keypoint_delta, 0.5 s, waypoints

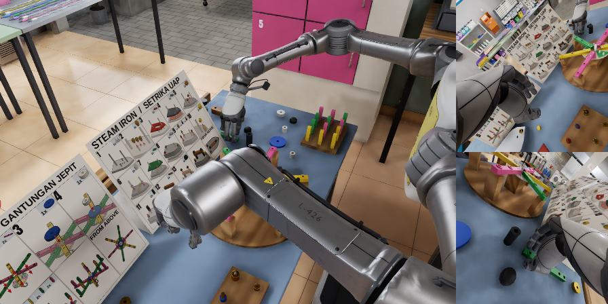R 8 783 995, -2 100 -5, -44 -5 -90, 28, tips 15 28 134, 26 73 136, 7 73 135, -11 44 71. L -91 560 412, 0 100 0, 61 0 -79, 32, tips 15 -27 134, 25 -75 135, 7 -75 135, -11 -44 71. Base. Camera 804, -1 66 76, 100 2 0

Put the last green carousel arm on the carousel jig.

R500506500498499495501500503t500502500i500496500m500497500r500500500 L500500500498500503503500496t500501500i500501500m500500500r500500500 B500500500
